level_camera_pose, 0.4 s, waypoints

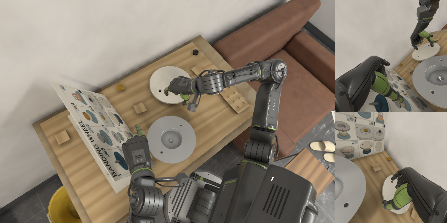R 91 743 394, -1 100 1, -86 -1 51, 47, tips 15 4 124, 15 89 125, 6 44 74, -10 40 66, -21 39 60. L -39 666 175, -11 90 41, 23 43 -87, 71, tips 15 12 123, 15 -104 124, 6 -43 74, -10 -40 67, -21 -39 60. Base. Camera 904, 7 91 41, 100 -8 0
R523686348499600501414499551047t500500500i500500500m500500500r500500500l500500500 L490666294489590541523543413071t500500500i500500500m500500500r500500500l500500500 B500500500

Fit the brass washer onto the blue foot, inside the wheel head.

R517688352499600501414499551040t500505500i500493500m500500501 L490666294490590541523543413071t501500500i500498500
